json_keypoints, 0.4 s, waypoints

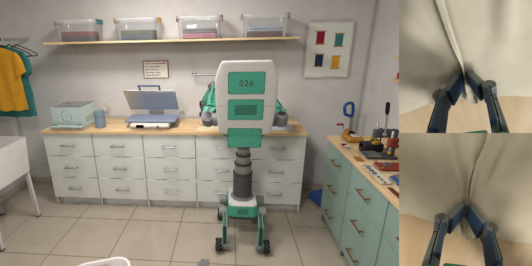R 564 25 11, 0 0 -100, 100 0 0, 4. L 566 370 11, 1 0 -100, -100 1 -1, 4. Base. Camera -2179 122 827, 94 10 -31, 10 -99 -2
{"right": {"points": [563.8, 24.9, 131.5, 552.1, 24.9, 11.4, 576.3, 24.9, 11.5]}, "left": {"points": [564.7, 370.1, 131.5, 554.3, 370.1, 11.4, 577.9, 370.0, 11.6]}, "base": [0.0, 0.0, 0.000]}

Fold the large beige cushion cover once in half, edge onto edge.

{"right": {"points": [565.0, 24.9, 130.8, 552.3, 24.7, 10.8, 577.9, 24.6, 10.8]}, "left": {"points": [565.9, 370.3, 131.6, 554.3, 370.5, 11.5, 579.8, 370.4, 11.7]}}
